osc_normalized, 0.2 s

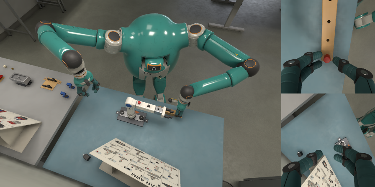R 324 -367 303, 1 1 -100, -61 79 0, 24, tips 0 -21 145, 12 20 147, -12 20 147. L 373 135 61, 0 0 -100, -92 38 1, 22, tips 0 18 145, 12 -20 146, -12 -20 146. Base. Camera 767 -138 967, -52 4 -85, 10 100 -1

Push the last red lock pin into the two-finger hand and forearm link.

[0.000, 0.000, 0.000, 0.000, 0.000, 0.000, 0.61, 0.000, 0.000, 0.000, 0.000, 0.000, 0.000, 0.000, 0.000, 0.000, 0.000, 0.000, -0.002, 0.000, 0.000, 0.000, 0.68, 0.000, 0.062, 0.023, 0.000, -0.041, 0.013, 0.000, -0.041, 0.013, 0.000, 0.000, 0.000]
